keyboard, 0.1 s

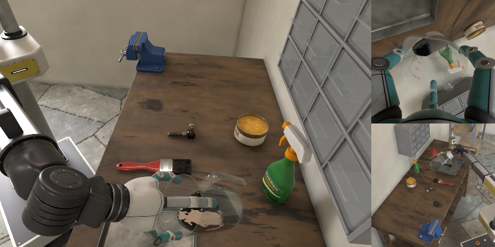R 20 459 239, 75 59 29, 30 -69 65, 110, tips 0 -62 147, 55 33 147, -54 32 147. Camera 604, 3 69 72, 100 -4 0

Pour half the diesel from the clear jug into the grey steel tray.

> a1 r3 l1 x15
